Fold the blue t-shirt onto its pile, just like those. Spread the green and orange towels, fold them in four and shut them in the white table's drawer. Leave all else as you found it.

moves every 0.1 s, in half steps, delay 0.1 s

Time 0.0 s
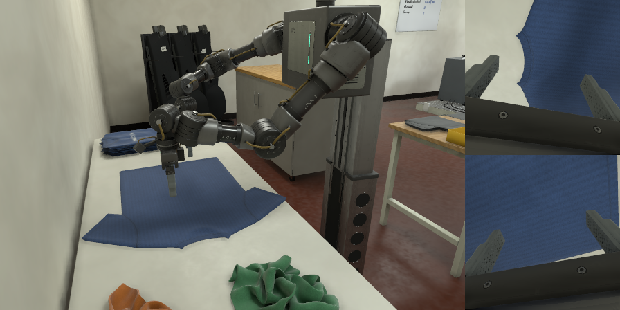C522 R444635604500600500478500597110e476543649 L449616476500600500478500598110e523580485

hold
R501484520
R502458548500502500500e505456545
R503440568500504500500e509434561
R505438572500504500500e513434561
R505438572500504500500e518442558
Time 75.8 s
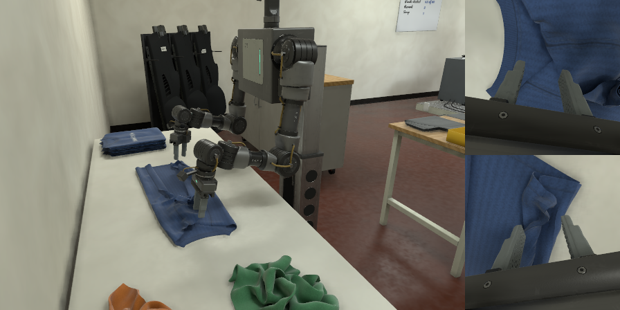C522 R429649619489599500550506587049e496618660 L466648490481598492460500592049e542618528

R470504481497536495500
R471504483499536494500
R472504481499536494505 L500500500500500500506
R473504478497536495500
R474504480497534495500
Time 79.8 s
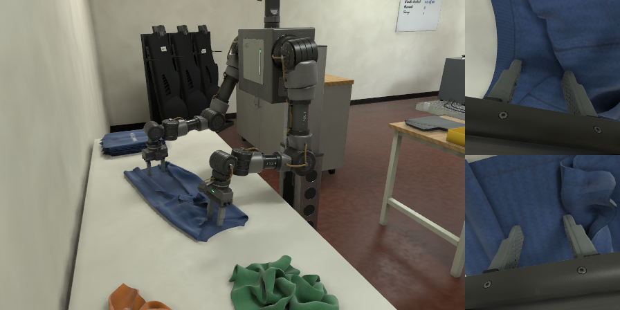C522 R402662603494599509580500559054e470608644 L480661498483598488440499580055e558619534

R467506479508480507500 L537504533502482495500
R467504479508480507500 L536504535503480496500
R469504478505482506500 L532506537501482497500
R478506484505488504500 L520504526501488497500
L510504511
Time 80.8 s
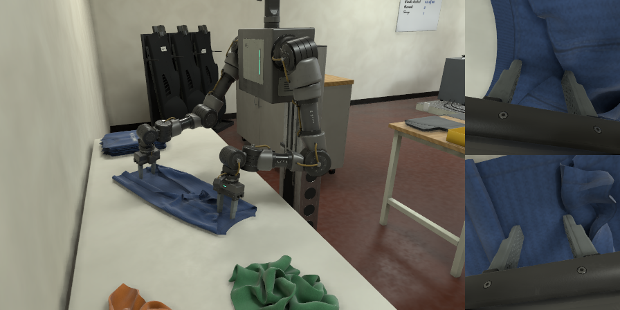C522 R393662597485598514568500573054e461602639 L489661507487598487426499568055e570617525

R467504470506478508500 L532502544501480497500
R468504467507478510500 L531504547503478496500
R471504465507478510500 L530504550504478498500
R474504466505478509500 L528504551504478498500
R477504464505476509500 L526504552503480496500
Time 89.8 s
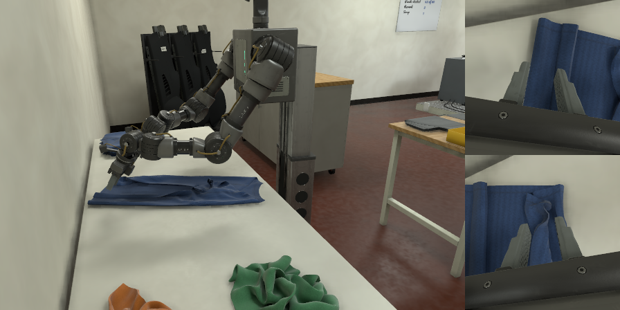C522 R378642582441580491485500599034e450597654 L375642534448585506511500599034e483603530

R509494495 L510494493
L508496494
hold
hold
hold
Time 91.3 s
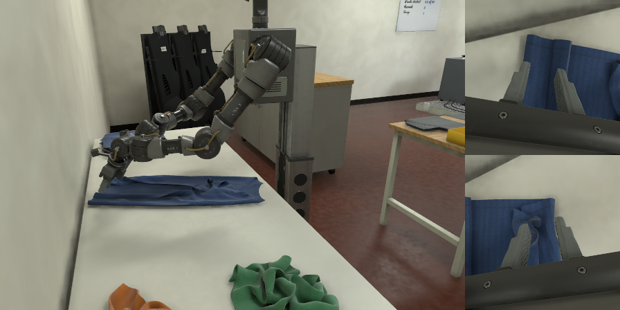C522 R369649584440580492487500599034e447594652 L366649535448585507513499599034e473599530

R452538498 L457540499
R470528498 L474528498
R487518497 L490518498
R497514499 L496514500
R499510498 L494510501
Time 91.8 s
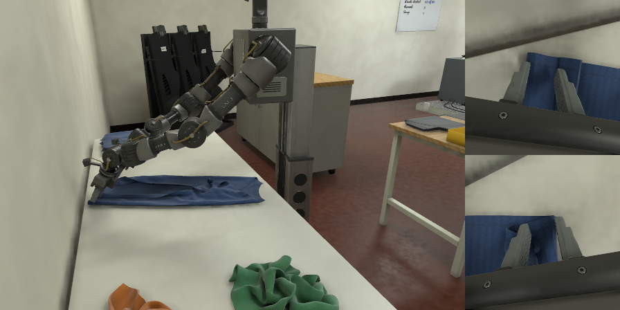C522 R361657584440580492487500599034e444589642 L358657535448585507513499599034e461588530

R497512499 L494510501
R497514499 L495512498
R497514499 L495514498
R498514496 L496514500
hold
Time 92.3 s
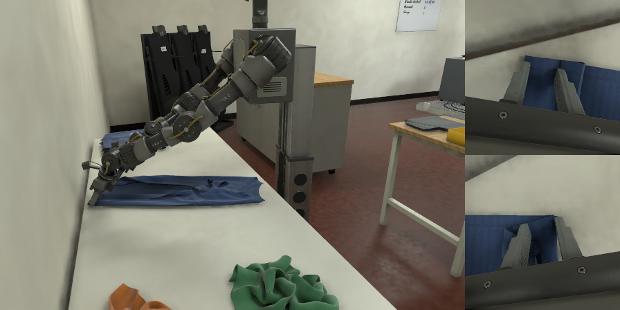C522 R360660583440580492487500599033e444588639 L356660535448585507513499599034e457583531

hold
R501510502
hold
hold
hold
R500510500501500497494 L501504502498502501494
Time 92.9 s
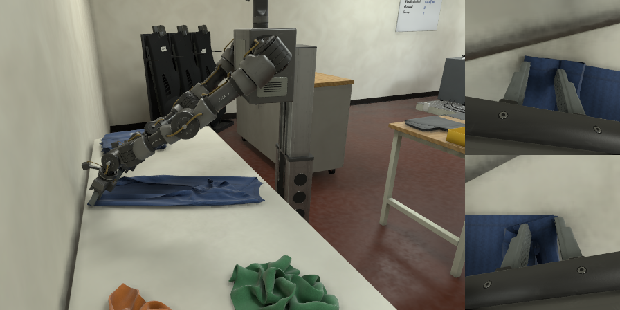C522 R360660583440579492487501599033e444587638 L356660535448585507513499599034e455581531

R502508499501500497490 L502504504498502501490
R502508499502500499490 L500506504500500500490
R500508500502500499496 L499506503499500498495
R502508499 L499504503499500498500
R502510499502500499496 L499504503500500500496
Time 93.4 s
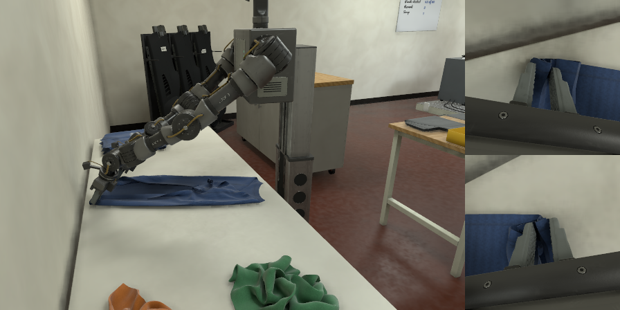C522 R360660582440579491487501599020e444587637 L356660536447585507513500599020e456582531

L500504504
R502510499501500497495 L499504503499500498495
L499506503
R500510500501500497497 L499504503500500500497
L500504504
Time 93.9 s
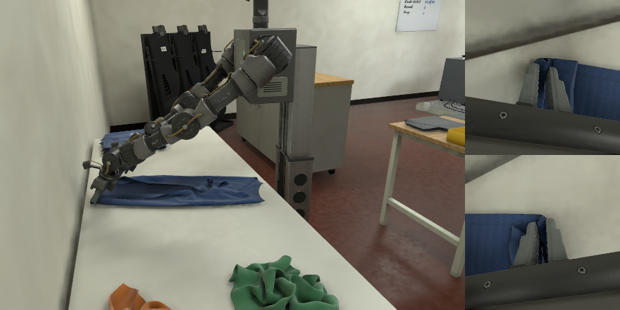C522 R360660581440579491487501599012e444586636 L356660536447585507513500599012e455581532

R502510499502500499497 L502506504500500500497
R501510497 L500506504
R501510497
R501510497 L500506504
R499510498
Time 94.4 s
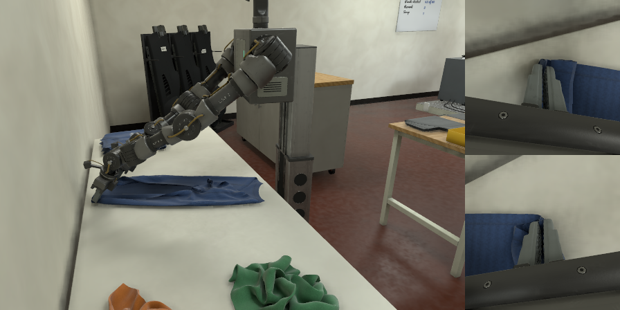C522 R360660581440579492487500599006e444586634 L356660537447584507513500599004e456582532

R499510498501500497490 L499506503501500497490
hold
hold
hold
hold
hold
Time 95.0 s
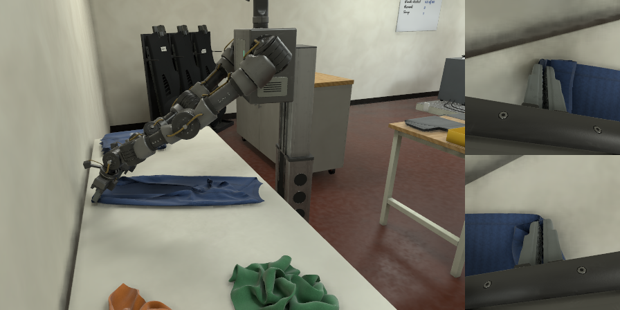C522 R360660580440580492487500599005e444585633 L356660538447585507513500599004e455581533

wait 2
R503494501 L503492501500500500500
R503480501 L507480501499500503500
R501468502 L509470500
R503464501 L510464502500500504500
R505464502 L511464499
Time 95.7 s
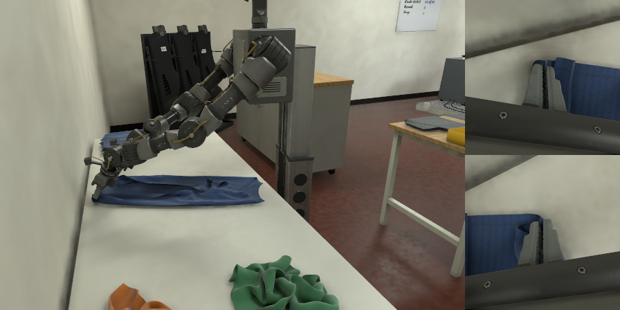C522 R360656580441580492487500599005e444587638 L357656538446584507513500599003e461588532

R504464500 L510466497502500504500
R503456501501500502500 L504456498502500504500
R500448500500500504500e491498527 L502448499500500504500
R499442498500500504500e490496525 L502440499500500504500
R500440500500500504500e490496521 L503440501500500504500
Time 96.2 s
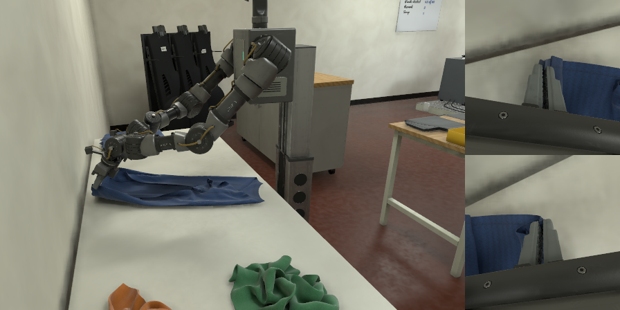C522 R361644580439579492487500599005e443588644 L359644538443582508513500599003e467594531

R503444501500500504500 L500440500500498504500
R503444501498500505500 L500440500501500506500
R503444501498500505500 L501442502
R501442502500500504500 L501442502500500504500
R499438503500500504500 L501440502500500504500
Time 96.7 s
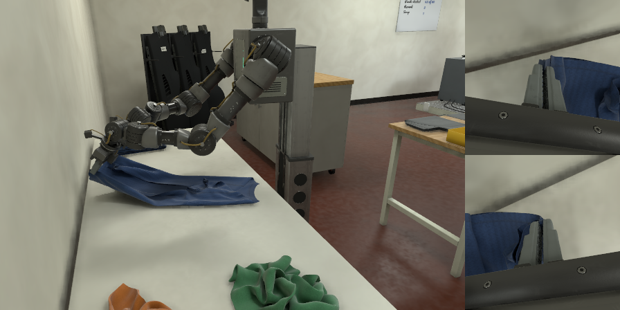C522 R362629580436576491486500599005e441588649 L360628538440579508513500599003e469596531

R501436502500500504500 L504440498501500506500
R503436501501500506500 L504440498501500506500
R502438499499500507500 L502440499501500506500
R499440498498502505500 L500438500501500506500
R499440498500502504500 L502438499
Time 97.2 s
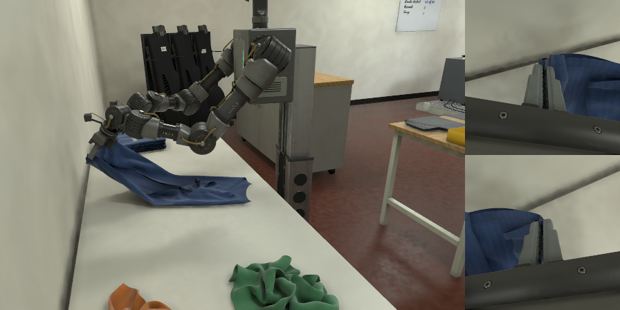C522 R362612581432573490486500599005e440587651 L360612538435576509514500599003e468595534

R501436497501500506500 L500436500500500504500
R502436499499500507500 L500436500501500506500
R503438501498500505500 L502440499501500506500
R503438501500500504500 L503442501501500506500
R503442501501500506500 L503442501500498504500
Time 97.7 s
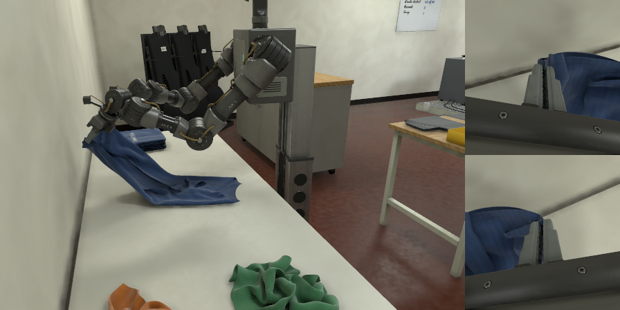C522 R362596580429569490487501599005e438584650 L361596538432573510514500599003e465593538

R502446499501500506500 L503446501500498504500
R502448499500500504500 L503448501500500504500
R504448500500500504500 L503446501500500504500
R504448500500502504500 L503444501500500504500
R504446500498502505500 L503444501500500504500
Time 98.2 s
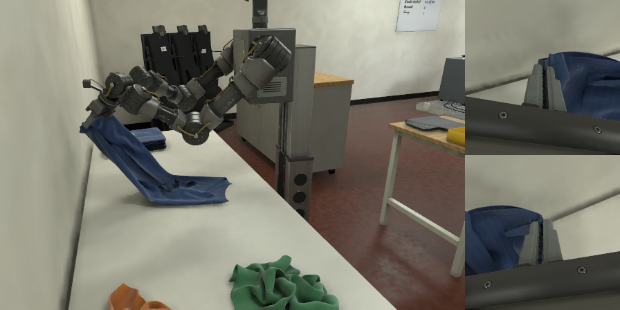C522 R363582580425566490486500599005e436581648 L361581538429569510513500599003e461589542

R504448500498500505500 L503444501501500506500
R504452500500500504500 L503448501
R503470501 L503468501
hold
R500500500
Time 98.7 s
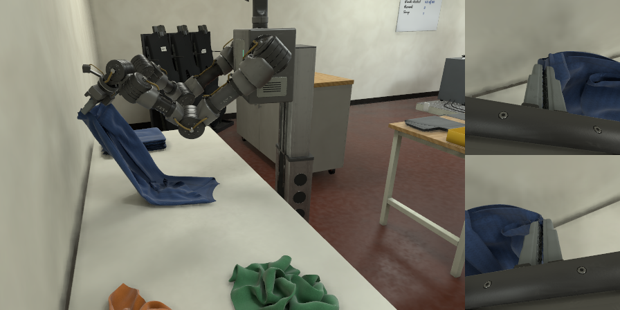C522 R364571580423563490487500599005e434577645 L362570538427567510513500599003e457583546

hold
hold
hold
hold
hold
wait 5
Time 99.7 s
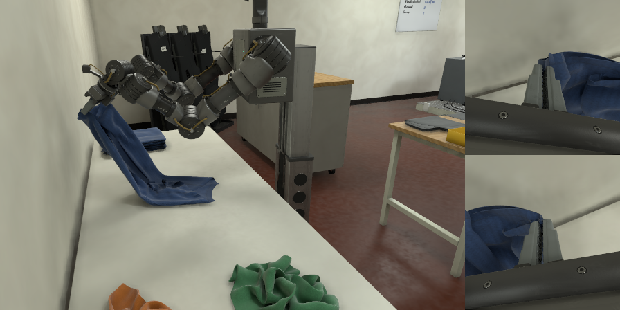C522 R364571580423563490487500599005e434577645 L362570538427567510513500599003e457583546

hold
B493500501
B480500503
B465500507
B454499510
B447499512
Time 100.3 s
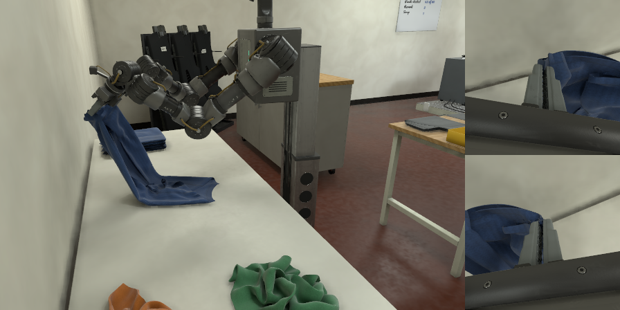C522 R372572581424564489486500599005e442578646 L371571538427568509512500599003e466583547

L516490501499500503500 B447499510
R503496501 B453499508
L491506500 B465500505
B480500502
hold
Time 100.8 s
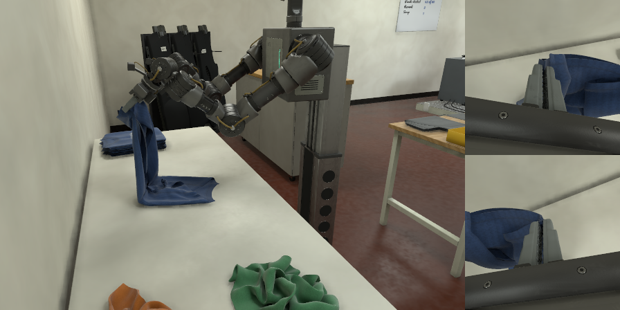C522 R400570580423563487483500599005e465577647 L400569538426567507510500600003e493584549

hold
hold
hold
hold
hold
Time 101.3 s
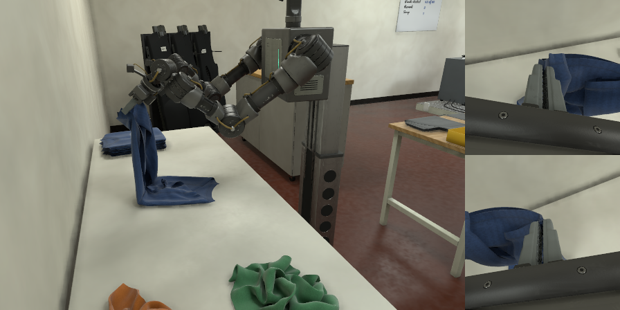C522 R399571579424563487483500599005e467577647 L399570537426567507509500600003e494584549

hold
hold
hold
hold
hold
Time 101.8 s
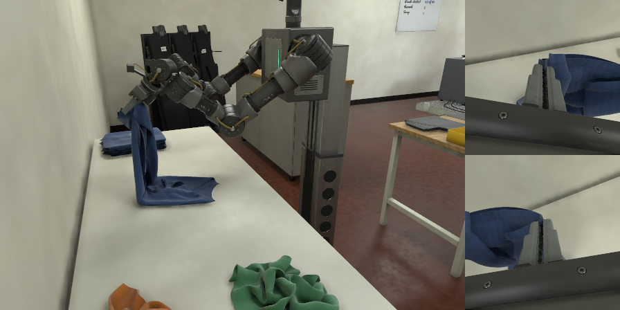C522 R399571580424563487483500599005e467577647 L399570537426567507509500600003e494584549

hold
hold
hold
hold
hold
hold
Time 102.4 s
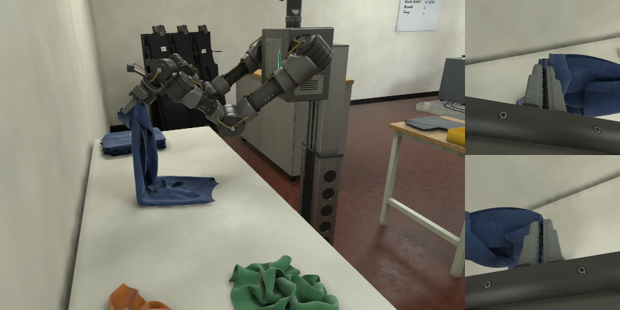C522 R399571580424563487483500599005e467577647 L399570537426567507509500600003e494584549

hold
hold
Le492490497
hold
Le489486497
R500502500 L500502500
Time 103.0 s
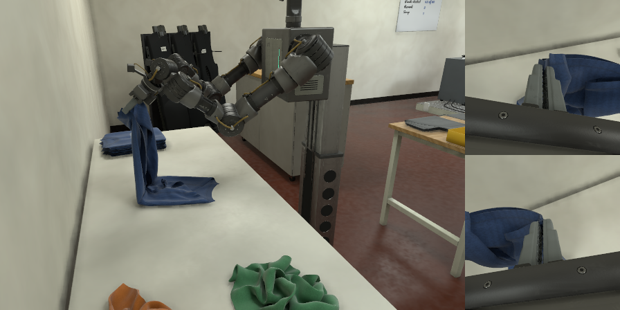C522 R399571580424563487483500599005e467577647 L399570537426567507509500600003e493583548

R499518498500502500500 L496518497e499498485
R499536498 L493536495499502498500e506508477
R498546496501502497500 L494546492499504498500e511514474
R498548492501502497500 L494548492501504497500
R500546491499504498500 L492546493502504499500
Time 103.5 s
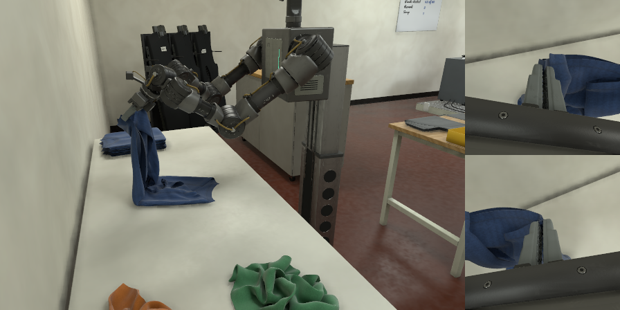C522 R399578579424564488484500599005e467579649 L398578536427568508511500599003e494583544

R501546493500504500500 L495544494500504500500
R515544495 L513544498
R529542496 L531542500
R539540498 L540540500501498502500
R542538499 L542538499
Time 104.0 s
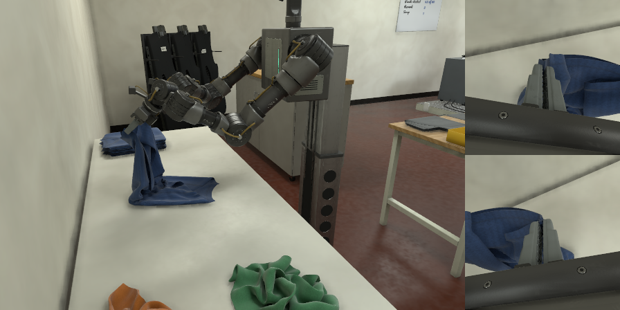C522 R402590577424564490487500599005e467580652 L401590535427568510513500599003e500590540

R541538497501500502500 L541538497499498503500
R540540495499500503500 L541540497
R544542498 L545542495501498502500
R549546500499498503500 L552546496501498502500
R552546500 L554546500499498503500
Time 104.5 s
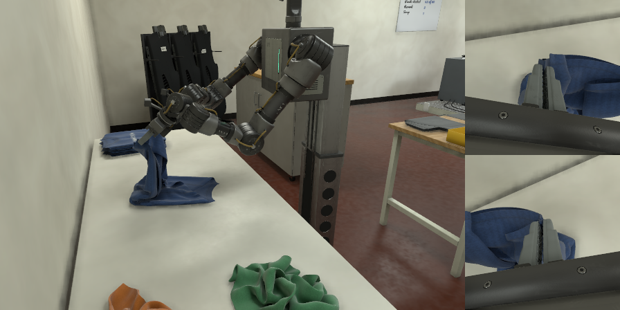C522 R414601577423563489486500599005e468583657 L412600534426566509511500599003e511600543

R552546500501498502500 L554546500499498503500
R553548498501498502500 L551546499502498504500
R550548497 L551548499502498504500
R547550499499500503500 L547550496
R545550500499498503500 L543552496499498503500
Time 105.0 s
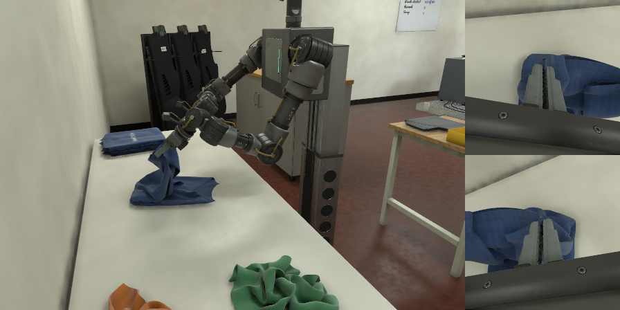C522 R427614576421561488485500599005e467582661 L426613534424565507509500600003e528610543

R545550500499498503500 L544552498500498504500
R545548500499498503500 L546552497500498504500
R546548497 L546550497500498504500
R543548496501498502500 L541550497
R541550497501498502500 L539552498500500504500
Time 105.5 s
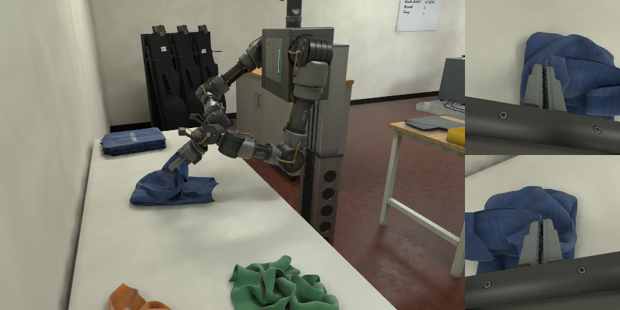C522 R439627576420558486483500599005e465579659 L437626533422562506508500600003e549617538

R538550499501498502500 L539554498
R538552499501498502500 L540556500
R536550500499498503500 L536550500501498502500
R522532500 L524532499
R509512500
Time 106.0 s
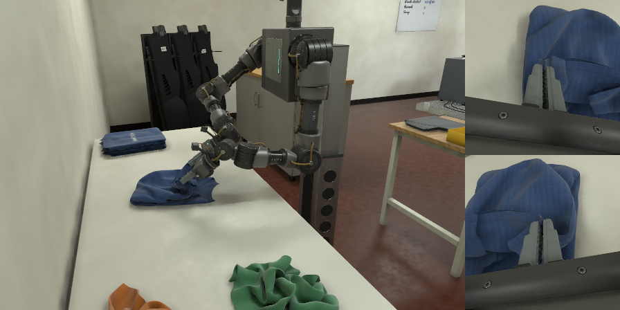C522 R449640576418556485482500598005e467579651 L447640533421560506508500600003e565619538

hold
hold
hold
hold
hold
R502498499 L501498502
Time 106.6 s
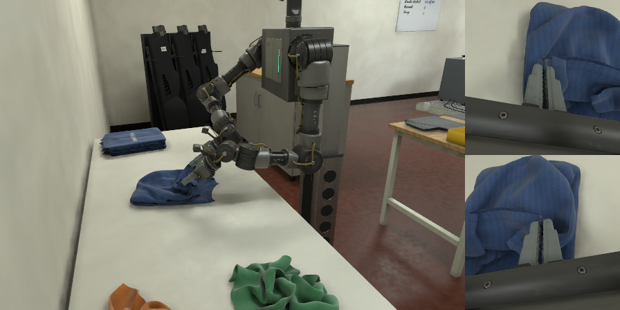C522 R449640576419556485482500598005e467579651 L447640533420560506507500600003e566619538

hold
hold
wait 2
R510508502501500502500 L508506498499500503500
R521514501500500504500 L517512498500500504500
R525516501 L524516499500500504500
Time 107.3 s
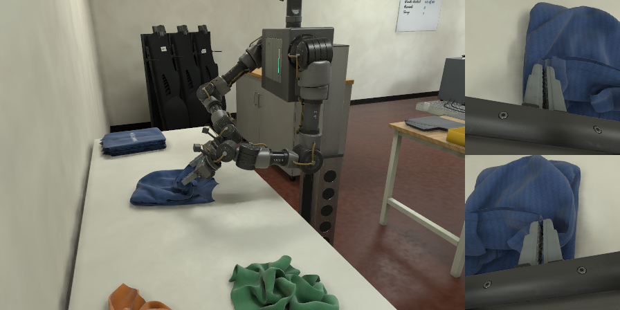C522 R450641576419556485482500598005e467579650 L448640533420560506507500600003e567619539

R524516499500500504500 L526516498500500504500
R524518499500500504500 L524518499500500504500
R524516499500500504500 L521518498500500504500
R521516498499500503500 L521516498500500504500
R520516499 L520514499
